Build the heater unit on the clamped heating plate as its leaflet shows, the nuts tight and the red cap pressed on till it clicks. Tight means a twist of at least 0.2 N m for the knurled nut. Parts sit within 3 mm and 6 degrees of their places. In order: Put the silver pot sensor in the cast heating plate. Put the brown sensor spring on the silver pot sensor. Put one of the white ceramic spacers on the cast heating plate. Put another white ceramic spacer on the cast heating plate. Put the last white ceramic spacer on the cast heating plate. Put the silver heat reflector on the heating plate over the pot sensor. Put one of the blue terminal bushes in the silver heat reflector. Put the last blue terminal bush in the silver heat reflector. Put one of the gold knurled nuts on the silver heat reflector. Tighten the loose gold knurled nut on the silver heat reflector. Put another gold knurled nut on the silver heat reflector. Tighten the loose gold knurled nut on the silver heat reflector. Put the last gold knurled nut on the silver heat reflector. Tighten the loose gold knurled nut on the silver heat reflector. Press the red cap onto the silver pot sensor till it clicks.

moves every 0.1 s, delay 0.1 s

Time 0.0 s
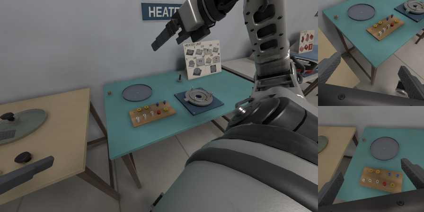C541 R506520348441560554568500574110e588539326 L435552278524560576589517458110e392565190 E457541

hold
B499500503
B495500510
B490500521
B485500532
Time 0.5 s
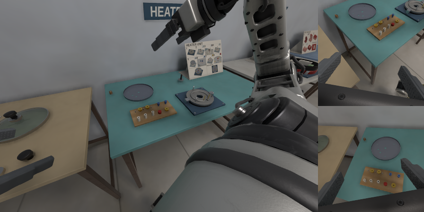C541 R506520348441560554568500574110e589539326 L435552278524560576589517458110e392565191 E457541

B481499541
R499500500 L500500499 B477499550
L500500499 B473498558
B470498565
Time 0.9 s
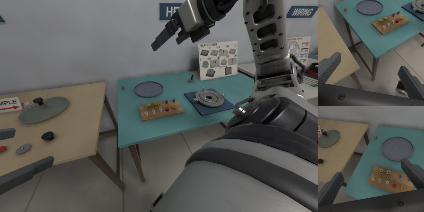C541 R506520348441560554568500574110e590539325 L435552278524560576589517458110e390565193 E457541

R500499499 B467498570
B465498575
B464498578
R500500500 B463497580
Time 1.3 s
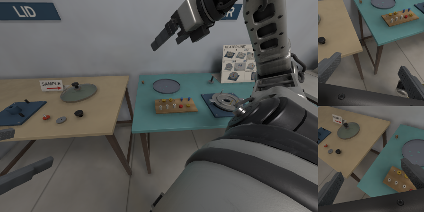C541 R506520348441560554568500574110e589538326 L435552278524560576589517458110e392565189 E457541

L500500500 B463497580
B464497579
B465497576
B467498572
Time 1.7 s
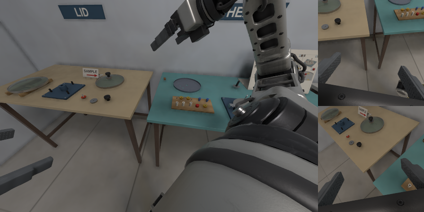C541 R506520348441560554568500574110e590538325 L435552278524560576589517459110e390565194 E457541

B469498567
B472499560
B476499552
R501500500 B480499544
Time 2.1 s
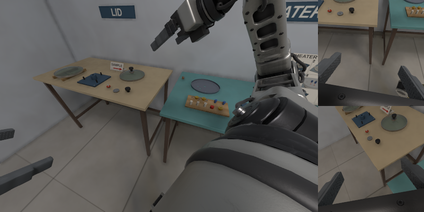C541 R506520348441560554568500574110e590538325 L435552278524560576589517459110e391565193 E457541

L500500501 B484499535
B489500524
L500500501 B494500513
R501500501 L500501502 B497500503
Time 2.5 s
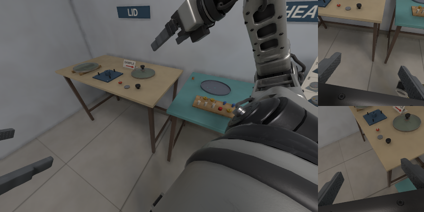C541 R506520348441560554568500574110e589538326 L435552278524560576589517459110e392565190 E457541

B496500493
B492500482
R500500499 B487500472
R501500499 B482501462
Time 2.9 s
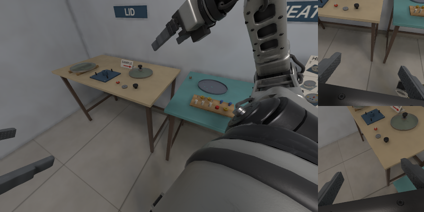C541 R507520348441560554568500574110e587539327 L435552278524560576589517458110e392565189 E457541

L501499500 B478501453
B474501444
R502500500 B471502437
B468502431
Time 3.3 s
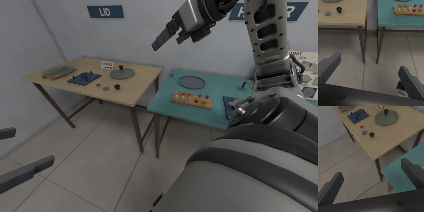C541 R507520348441560554568500574110e585539329 L435552278524560576589517458110e392565188 E457541

B466502427
B465502423
B464503421
L500500500 B463503420
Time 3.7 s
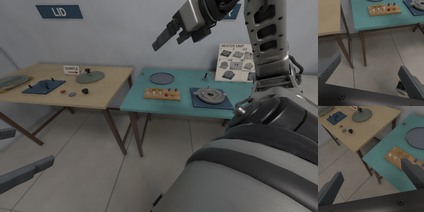C541 R507520348441560554567500574110e583539330 L435552278524560576589517458110e392565188 E457541

B464503421
B465503424
B467502427
B469502432
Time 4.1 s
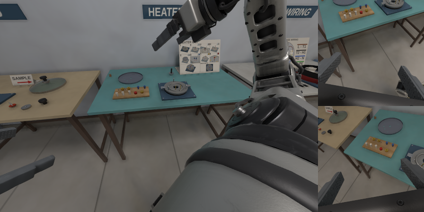C541 R507520348441560554567500574110e588540326 L435552278524560576589517458110e392565190 E456541

B471502438
B475501445
B479501454
B483501463
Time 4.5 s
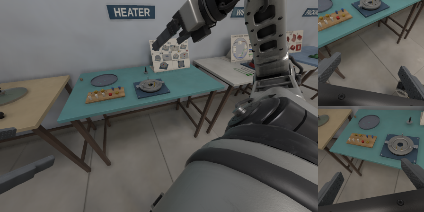C541 R507520348441560554567500574110e585540329 L435552278524560576589517459110e392565189 E456541

R498500500 B487500473
L499500499 B492500483
R498501501 B498500493
B505500499
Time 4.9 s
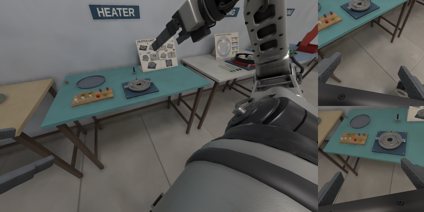C541 R507520348441560554567500574110e587539326 L435552278524560576589517459110e392565190 E456541

L499501500 B515500500
B525500500
B535500500
B543500500
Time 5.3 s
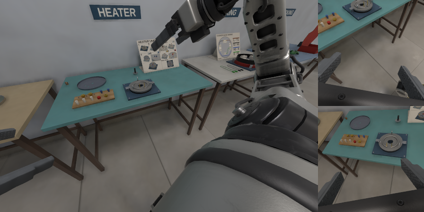C541 R506520348441560554567500574110e589539325 L435552278524560576589517459110e393565189 E456541

B551500500
B558500500
B563500499
B566500499
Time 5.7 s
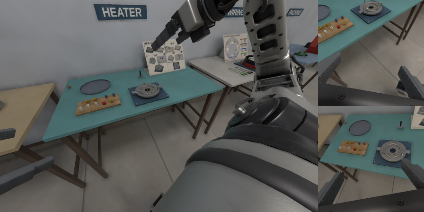C541 R506520348441560554568500574110e588539326 L435552278524560576589517459110e392565190 E456541

B567500500
B567500500
B566500500
B563500500
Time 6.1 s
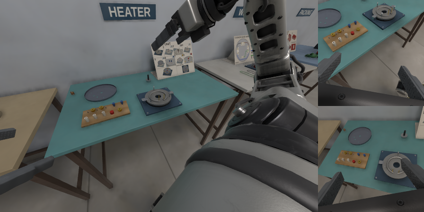C541 R506520348441560554568500574110e591539323 L435552278524560576589517458110e395565187 E457541

B558500500
B552500500
B545500500
B536500500
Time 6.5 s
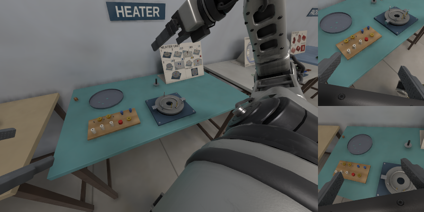C541 R506520348441560554568500574110e590539324 L435552278524560576589517458110e394565188 E457541

B527500500
B517500500
hold
hold
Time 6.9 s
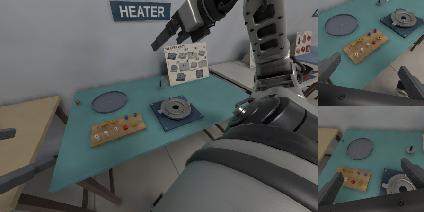C541 R506520348441561554568500574110e589539325 L435552278524560576589517458110e393565189 E457541

hold
hold
hold
hold
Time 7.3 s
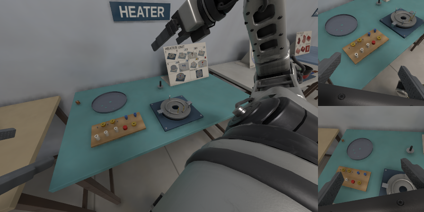C541 R506520348441560554568500574110e588539326 L435552278524560576589517458110e392565190 E457541

hold
R500509510499501500496
R499518521499503499488
R499527530498504498500
R499531536498505498492
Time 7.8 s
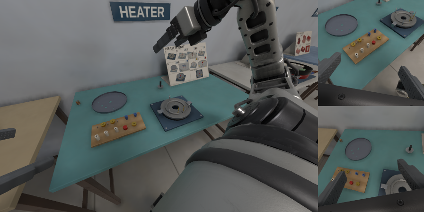C541 R506524353442561554569501572098e587542326 L435552278524560576589517458110e392565190 E457541

R498534539498505499500
R498535540498505498493
R499535540498505498500
R499534540498506498492
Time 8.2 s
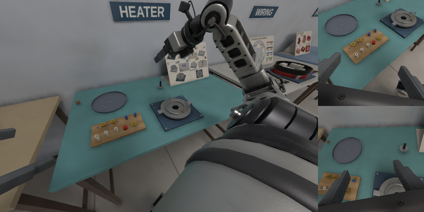C541 R505538369448565556574501567083e586551325 L435552278524560576589517459110e392565190 E457541

R499534540497506498500
R499534540498505498492
R499534540498505499500
R499534540498506499493
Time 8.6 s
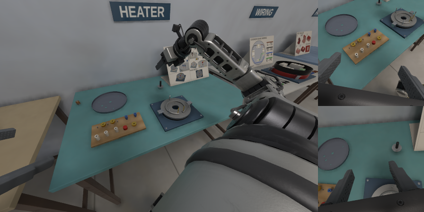C541 R505553386455569557579501561067e585551326 L435552278524560576589517459110e392565190 E457541

R499533541498506499500
R498534540498505499492
R498534540498505498500
R498534540498506498492
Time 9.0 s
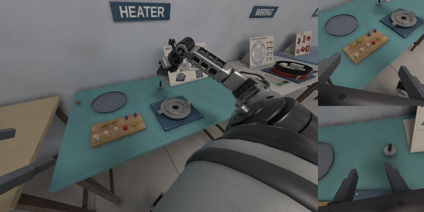C541 R504568403461572558584502555052e579554330 L435552278524560576589517459110e392565190 E457541

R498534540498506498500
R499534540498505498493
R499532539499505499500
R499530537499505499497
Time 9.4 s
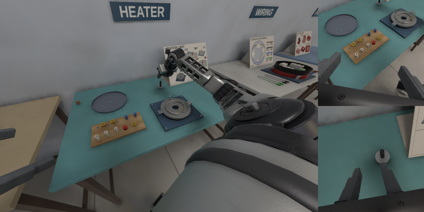C541 R503584421468575557588501548037e564561334 L435552278524560576589517459110e392565190 E457541

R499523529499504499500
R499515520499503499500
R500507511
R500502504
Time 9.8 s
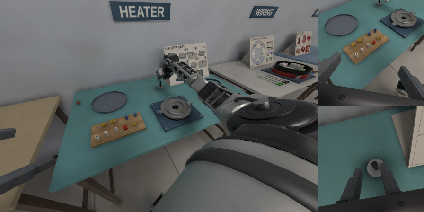C541 R503594433472577557590500543034e551561338 L435552278524560576589517459110e392565190 E457541

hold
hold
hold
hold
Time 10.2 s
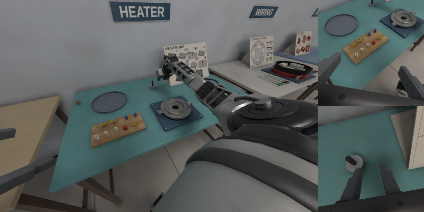C541 R503595434473577557590500543034e550561338 L435552278524560576589517458110e392565190 E457541

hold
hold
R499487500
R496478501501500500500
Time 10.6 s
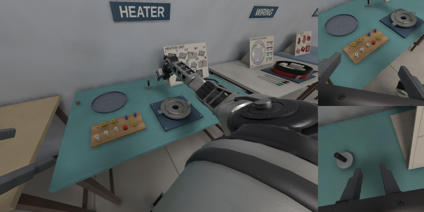C541 R503595434473577558590500543034e550561338 L435552278524560576589517458110e392565190 E457541

R483488502503498501500
R469505504505495503500
R467514504505495503500
R474514503505496502500
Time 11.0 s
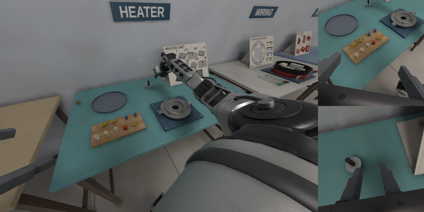C541 R496591435469574560589500546034e546560339 L435552278524560576589517459110e392565190 E457541

R485508501
R495503500501499501500
hold
hold
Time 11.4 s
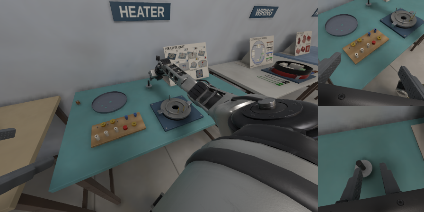C541 R488595436465571562587500549034e542562339 L435552278524560576589517459110e392565190 E457541

R500489501
R498481501
R491487500502502501500
R483502501505504502500
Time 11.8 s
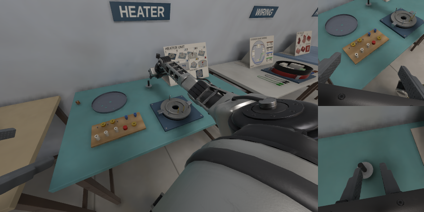C541 R488590436465571562587500549034e542561339 L435552278524560576589517458110e392565190 E457541

R480512501505504503500
R483515501504504503500
R491510500503502501500
R497504500
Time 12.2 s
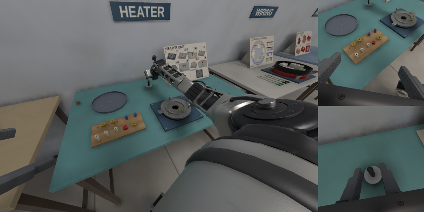C541 R481593436466565568590501544034e538563338 L435552278524560576589517458110e392565190 E457541

hold
hold
R499507503500501500500
R497514506
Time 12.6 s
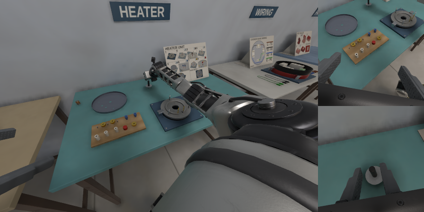C541 R480595436466564569590500544034e538564338 L435552278524560576589517458110e392565190 E457541

R496517506
R497515505
R498512505
R499510504
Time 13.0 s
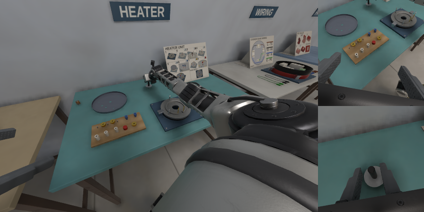C541 R479601438467564569590500543034e532563338 L435552278524560576589517459110e392565190 E457541

R499508502
R499505502
hold
hold
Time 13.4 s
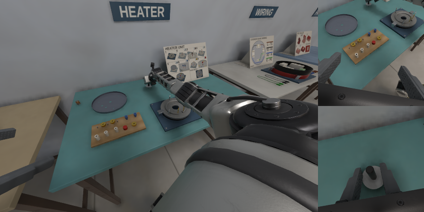C541 R478604440467564569590500543034e529562338 L435552278524560576589517459110e392565190 E457541

hold
R501500500500500500475
hold
hold
